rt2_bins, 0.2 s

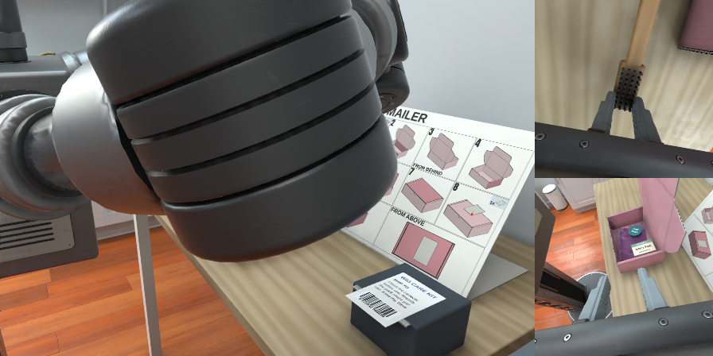R 407 -246 252, 0 79 -62, 100 0 0, 40. L 606 234 74, -14 0 -99, -99 2 14, 25. Base. Camera 112 -765 425, 42 84 -34, 89 -45 0

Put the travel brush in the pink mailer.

0 128 128 128 128 128 128 163 127 152 135 128 125 131 210 128 128 128
